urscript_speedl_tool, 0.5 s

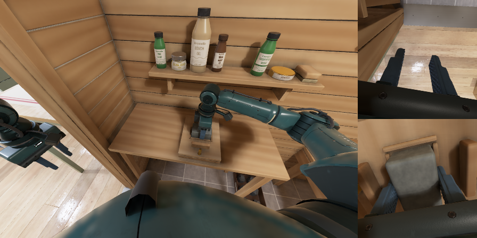R 111 461 363, 0 100 0, -18 0 -98, 55. L -391 386 188, 0 100 0, -36 0 -93, 39. Base. Head -12 46. Camera 516, 0 72 70, 100 0 0

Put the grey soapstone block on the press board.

speedl(in_tool([0.000, -0.001, 0.000, 0.00, 0.01, 0.00]), a=5) # right
rq_move(84) # right
speedl(in_tool([0.000, 0.000, 0.000, 0.00, 0.00, 0.00]), a=5) # left
rq_move(165) # left
set_base([0.000, 0.000, 0.000])
set_head([0.00, 0.00])
